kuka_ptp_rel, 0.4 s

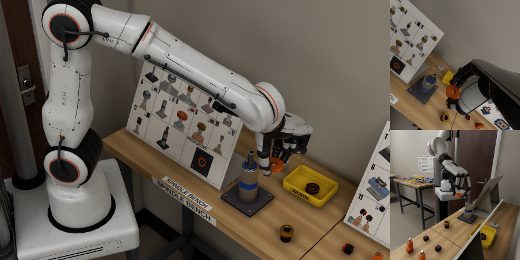R joints 28 1 118 30 61 -107, 539 -98 201, 3 2 -100, 80 59 3, 41, tips 22 35 176, 33 97 178, 9 98 177, -14 61 80, -31 59 72. Torso joints 579. Base. Camera 23 -1036 1078, 25 76 -60, 95 -31 1

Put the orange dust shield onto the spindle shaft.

PTP_REL {A1 -8.60, A2 -7.28, A3 7.03, A4 1.30, A5 -6.26, A6 9.12}
GRIP(26.3)
